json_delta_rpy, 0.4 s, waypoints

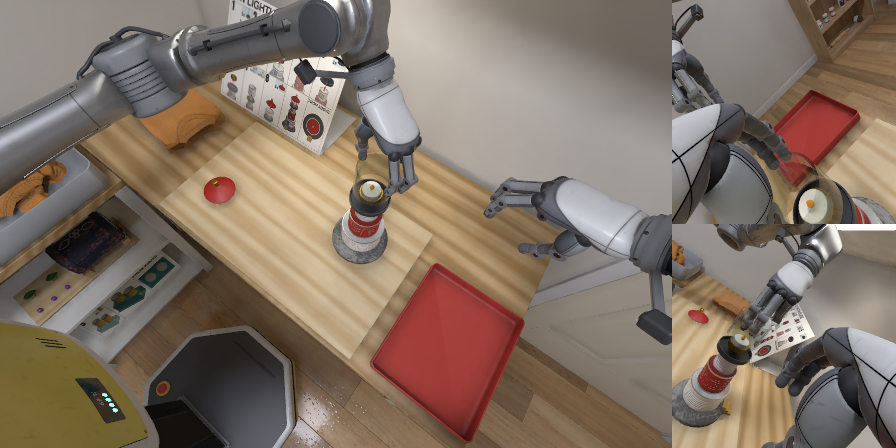R 644 -351 1130, 8 27 -96, 28 92 28, 56, tips 13 15 134, 26 86 135, 6 87 135, -11 43 71. L 624 -126 1104, -1 0 -100, 26 97 0, 67, tips 11 -7 134, 26 -91 136, 7 -90 136, -11 -47 60. Base. Camera 324 -247 1537, 36 24 -90, 60 -80 3

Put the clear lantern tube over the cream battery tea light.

{"right": {"position": {"x": -0.2, "y": 0.0, "z": 0.1}, "thumb": {"thumb_x": -0.5, "thumb_y": 0.2, "thumb_z": 0.0}, "index": {"index_x": 0.0, "index_y": 0.1, "index_z": 0.0}, "middle": {"middle_x": 0.0, "middle_y": 0.1, "middle_z": 0.0}, "ring": {"ring_x": -0.1, "ring_y": 0.5, "ring_z": -0.5}}, "left": {"position": {"x": -0.2, "y": -0.1, "z": -18.8}, "rotation": {"roll": -0.1, "pitch": -0.5, "yaw": 0.1}, "grip": 0.51, "thumb": {"thumb_x": 0.0, "thumb_y": -11.1, "thumb_z": 0.0}, "index": {"index_x": -1.1, "index_y": 4.2, "index_z": -0.1}, "middle": {"middle_x": -0.1, "middle_y": 6.0, "middle_z": -0.6}, "ring": {"ring_x": 0.0, "ring_y": 0.7, "ring_z": 0.3}}}
